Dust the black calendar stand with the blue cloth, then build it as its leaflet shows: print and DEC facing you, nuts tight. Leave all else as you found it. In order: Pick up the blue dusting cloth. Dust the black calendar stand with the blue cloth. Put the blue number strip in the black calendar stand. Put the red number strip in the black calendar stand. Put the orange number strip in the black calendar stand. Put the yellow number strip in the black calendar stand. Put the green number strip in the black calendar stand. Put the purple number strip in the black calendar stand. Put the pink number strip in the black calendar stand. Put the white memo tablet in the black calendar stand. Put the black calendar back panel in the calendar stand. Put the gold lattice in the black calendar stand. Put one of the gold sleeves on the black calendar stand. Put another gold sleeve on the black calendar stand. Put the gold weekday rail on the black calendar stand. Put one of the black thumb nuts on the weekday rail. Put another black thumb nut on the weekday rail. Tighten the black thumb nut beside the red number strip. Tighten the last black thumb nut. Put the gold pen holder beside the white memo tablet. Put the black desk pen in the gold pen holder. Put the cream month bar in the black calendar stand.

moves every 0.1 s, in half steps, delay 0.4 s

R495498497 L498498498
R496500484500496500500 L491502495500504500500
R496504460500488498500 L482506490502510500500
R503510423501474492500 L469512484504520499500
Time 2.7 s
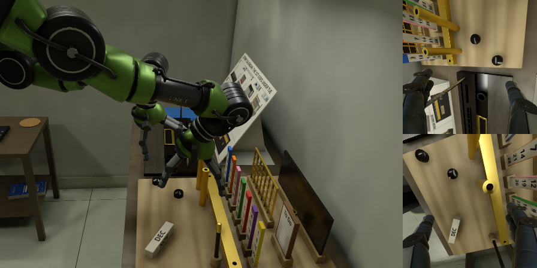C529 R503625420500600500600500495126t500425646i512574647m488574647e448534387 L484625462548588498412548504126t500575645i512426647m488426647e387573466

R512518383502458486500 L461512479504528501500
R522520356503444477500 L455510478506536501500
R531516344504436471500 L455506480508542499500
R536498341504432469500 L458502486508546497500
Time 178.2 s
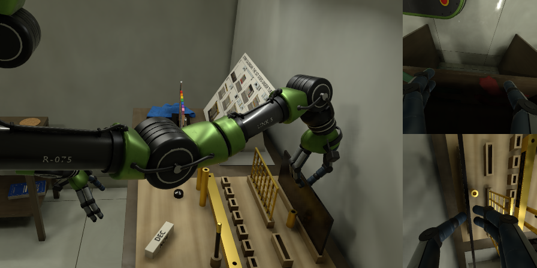C529 R572618424490599498402489486008t500486645i512512647m488512647e488577379 L430682467547588507485501599126t500572646i512429647m488429647e325609427

Rt500511495i500493496m500493496
Rt500518491i500490494m500490494
Rt500518491i500489494m500488494
R498492498t500516492i500488494
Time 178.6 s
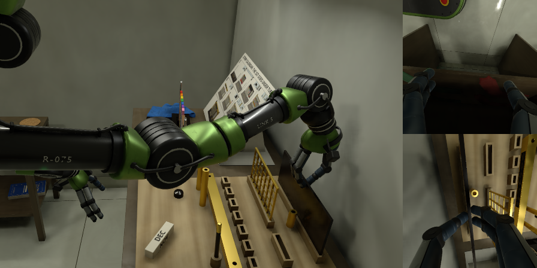C529 R572618424490599498402490486003t500489646i512509648m488509648e488577379 L430682467547588507485501599126t500572646i512429647m488429647e325609427

R498488498i500487494
R498468498
R498442498
R492408503
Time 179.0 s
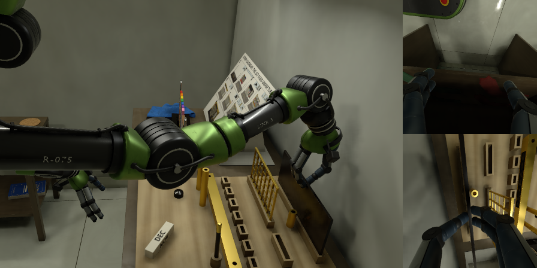C529 R572618424490599498402489486001t500491645i512508646m488508646e488577379 L430682467547588507485501599126t500572646i512429647m488429647e325609427

R481374511500500498500
R460358528499500494500
R430358550499500492500
R403378570499500490500
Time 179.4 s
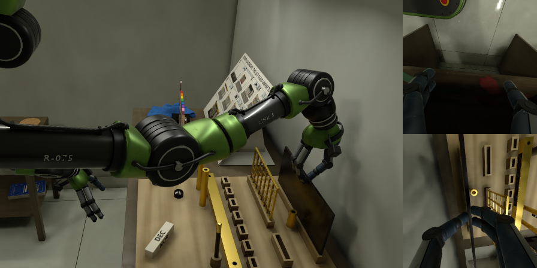C529 R572612424490599498402490486001t500491645i512508646m488508646e488575380 L430682467547588507485501599126t500572646i512429647m488429647e325609427

R381402585499498494500
R370436595499496496500
R363476600498496500500
R367518604498498502500
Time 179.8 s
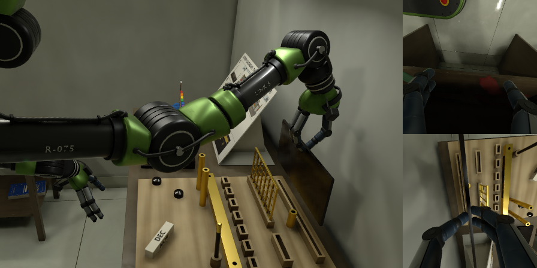C529 R566593429493600498401493486000t500491645i512508646m488508646e487571383 L430682467547588507485501599126t500572646i512429647m488429647e325609427

R380558606497502505500
R394586606495506507500
R408604606495508509500
R421604596495508509500
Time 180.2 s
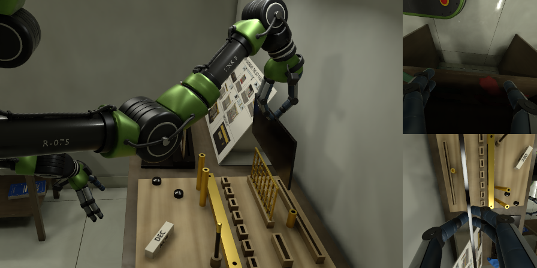C529 R547584444496600498401495484000t500491645i512508646m488508646e479573393 L429682467547588507485501599126t500572646i512429647m488429647e325609427

R433590580495506507500
R449564556
R468536531
hold
